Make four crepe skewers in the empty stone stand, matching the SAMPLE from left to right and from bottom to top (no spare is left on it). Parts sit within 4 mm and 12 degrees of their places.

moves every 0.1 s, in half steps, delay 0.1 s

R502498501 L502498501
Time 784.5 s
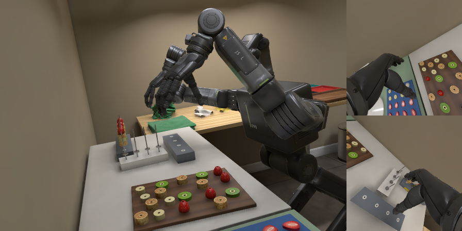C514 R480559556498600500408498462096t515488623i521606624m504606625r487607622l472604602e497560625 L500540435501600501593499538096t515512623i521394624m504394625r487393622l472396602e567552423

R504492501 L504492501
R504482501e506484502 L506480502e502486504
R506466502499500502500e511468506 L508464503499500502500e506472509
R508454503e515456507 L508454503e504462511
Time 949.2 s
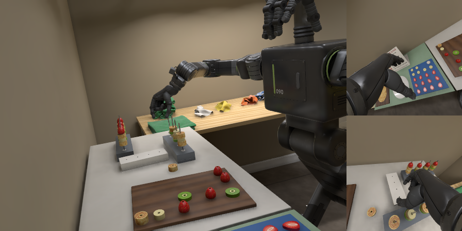C514 R477571541481592466408495539030t515515624i515578625m506543574r490540566l478539559e546534621 L558500391501600501593499537096t515512623i521394624m504394625r487393622l472396602e621511368

R487524389501500498500e405524420
R487522389e412530410
R487526392e423528406
R487528395
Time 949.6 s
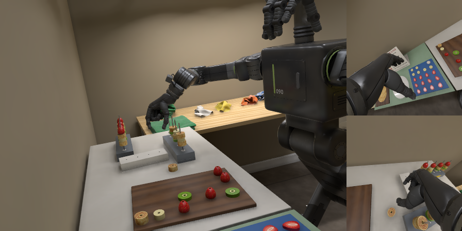C514 R474576520482592466408496539030t515515624i515578625m506543574r490540566l478539559e526540604 L558500391501600501593499537096t515512623i521394624m504394625r487393622l472396602e621511368

R487528395500500500500
R489528396
R488528397
R486530396500500500500
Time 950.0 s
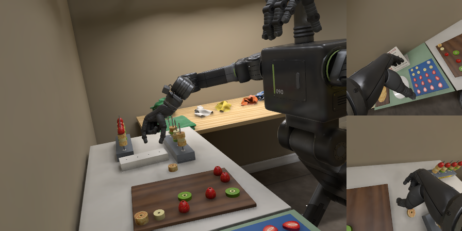C514 R471583494482592466408496539030t515515624i515578625m506543574r490540566l478539559e513545583 L557501390501600501593499537096t515512623i521394624m504394625r487393622l472396602e621511367

R486530396
R488530397
R488532397500500500500
R488532397
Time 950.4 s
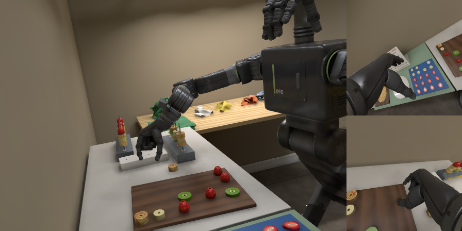C514 R468590471483593467408497539030t515515624i515578625m506543574r490540566l478539559e507549560 L557501390501600501593499537096t515512623i521394624m504394625r487393622l472396602e621511368

R489532396
R489532396
R488532397498500499500e518494391
R489530403e526490394
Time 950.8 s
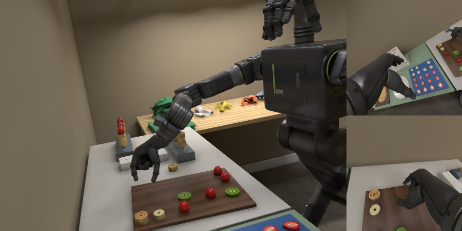C514 R465597451483593467408497539030t515515624i515578625m506543574r490540566l478539559e508552536 L557501390501600501593499537096t515512623i521394624m504394625r487393622l472396602e621511368

R489522416
R491520430e536494414
R492516451e529488432
R493508470
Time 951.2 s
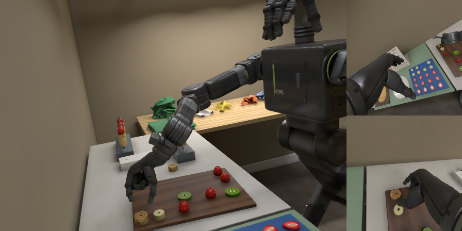C514 R463604430484593467408498539030t515515624i515578625m506543574r490540566l478539559e515550515 L557501390501600501593499537096t515512623i521394624m504394625r487393622l472396602e621511368

R495502486
hold
hold
hold
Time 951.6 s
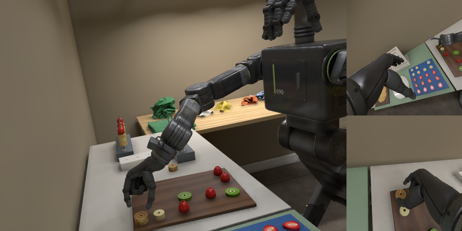C514 R462605427484593467408498539030t515515624i515578625m506543574r490540566l478539559e518549509 L557501390501600501593499537096t515512623i521394624m504394625r487393622l472396602e620511368

hold
hold
R502496504
R502496507
hold
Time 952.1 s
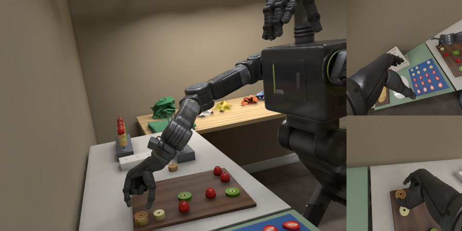C514 R462605427484593467408498539030t515515624i515578625m506543574r490540566l478539559e518549509 L557501390501600501593499537096t515512623i521394624m504394625r487393622l472396602e621511368

R502496504
hold
hold
R500512503
R502528504
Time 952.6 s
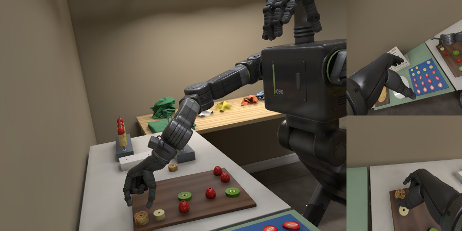C514 R462605427484593467408498539030t515515624i515578625m506543574r490540566l478539559e518549510 L557501390501600501593499537096t515512623i521394624m504394625r487393622l472396602e621511368

R503538502
R503536502
R503528502
R502516501t500503500i500497500
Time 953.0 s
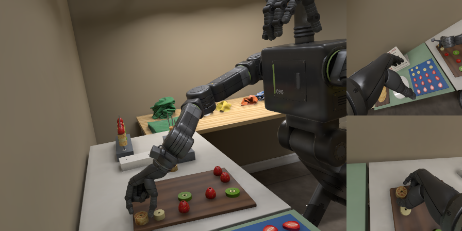C514 R463612427484593467408498539030t515515624i515578625m506543574r490540566l478539559e519553508 L557501390501600501593499537096t515512623i521394624m504394625r487393622l472396602e621511368

R502508501t500508500i500492500
Rt500512500i500488500
Rt500502500i500498500
Rt500505499i500495499m500500499r500500499l501500499
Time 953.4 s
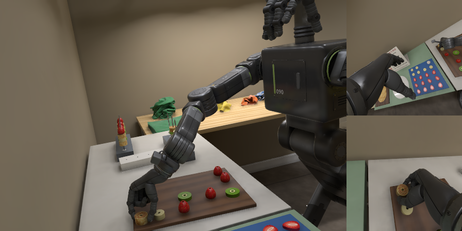C514 R463615427484593467408498539020t515522624i515571626m506543574r490540566l478539559e520554508 L557501390501600501593499537096t515512623i521394624m504394625r487393622l472396602e621511368

Rt500509498i501490497m500500497r500500497l501500497
Rt500511498i501489497
Rt500511498i501489498m500500497r500500497l501500497
Rt501512498m500500497r500500497
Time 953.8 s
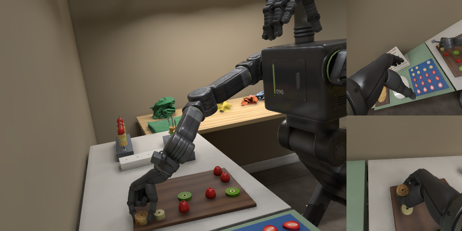C514 R463615427484593467408498539018t515523624i515569625m507543572r490540564l479539557e520554508 L557501390501600501593499537096t515512623i521394624m504394625r487393622l472396602e621511368

R502494504m500500497r500500497l500500498
R503474510t501511498m500500497r500500497l500500498
R501452521
R505438549m500500497r500501497l500501498
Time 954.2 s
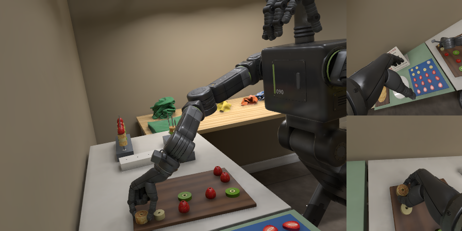C514 R463613428483593467408498539018t515524624i515569625m507543568r490540560l479539554e519553509 L557501390501600501593499537096t515512623i521394624m504394625r487393622l472396602e621511368

R510434579
R512440600m500500497l500501498
R513448605m500501498r499501499
R514456607
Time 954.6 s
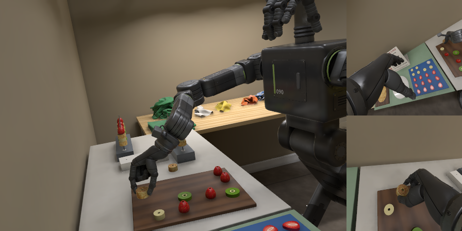C514 R464600442483593466408497539018t515524624i515569625m507543565r490541557l479540552e509547527 L557501390501600501593499537096t515512623i521394624m504394625r487393622l472396602e621511368

R514462607
R513464608m500501499r500501499l500501499
R512466610
R513468611
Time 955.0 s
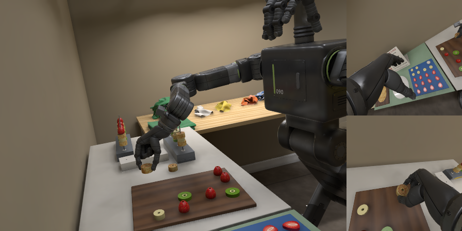C514 R467592465483593466408497539018t515524624i515569625m507545563r490542557l478541551e506542551 L557501390501600501593499537096t515512623i521394624m504394625r487393622l472396602e621511368

R515470612
R516472611
R513472611
R513474611
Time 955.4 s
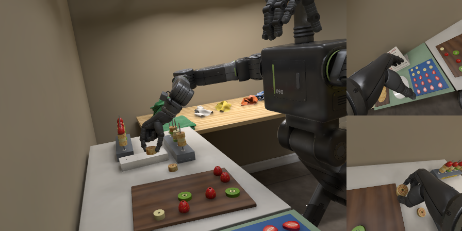C514 R470585488483593466408497539019t515524624i515569625m507545562r490542556l478542551e509538574 L557501390501600501593499537096t515512623i521394624m504394625r487393622l472396602e621511367

R513476611
R513478611
R513478611
R513480611
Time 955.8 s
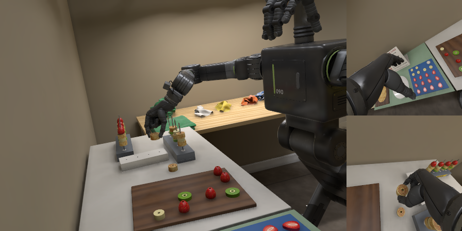C514 R473580512483593466408498539019t515524624i515569625m507545562r490542556l478542551e520536597 L557501390501600501593499537096t515512623i521394624m504394625r487393622l472396602e621511367

R513482611
R515482612
R515482615
R515484612
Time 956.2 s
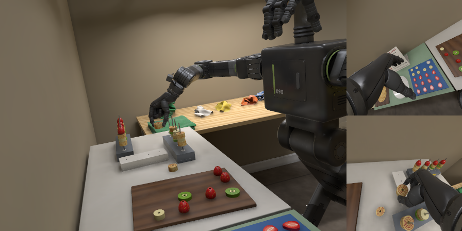C514 R475576536483593466408498539019t515524624i515569625m507545562r490542556l478542551e538534616 L558500391501600501593499537096t515512623i521394624m504394625r487393622l472396602e621511367

R515488612
R515490612
R513492611
R513494611
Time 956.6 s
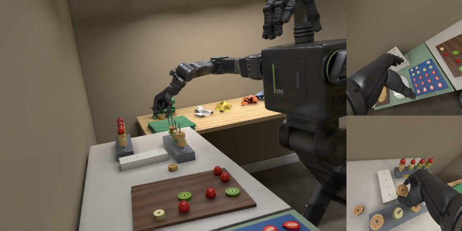C514 R479574561483593466408498539019t515524624i515569625m507545562r490542556l478542551e560532628 L558500391501600501593499537096t515512623i521394624m504394625r487393622l472396602e621511367

R513496605e585498517
R511498594e570502511
R509500580e554502506
R506500558
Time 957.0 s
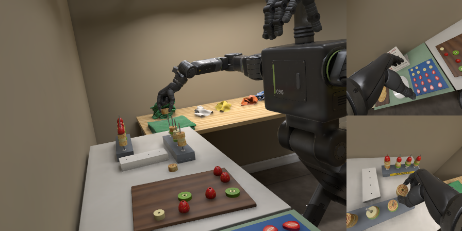C514 R482573583483593466408498539019t515524624i515569625m507545562r490542556l478542551e579531631 L558500391501600501593499537096t515512623i521394624m504394625r487393622l472396602e621511368

R504502538
R502500517
hold
hold
